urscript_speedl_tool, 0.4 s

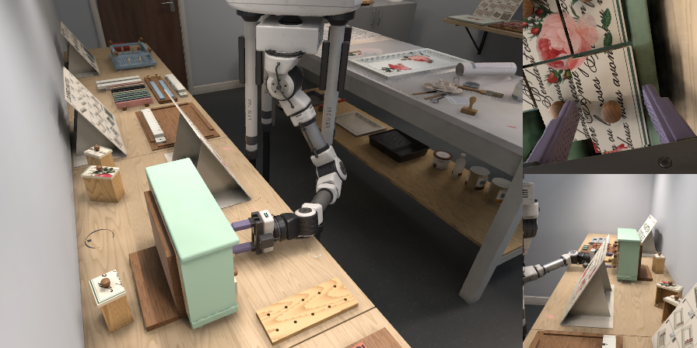R -89 647 670, -94 -1 -33, -1 100 0, 65. Base. Camera 718, 0 55 83, 100 0 0

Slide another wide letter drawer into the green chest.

speedl(in_tool([0.001, 0.000, -0.022, 0.00, 0.00, 0.00]), a=5)
rq_move(105)
set_base([0.000, 0.000, 0.000])
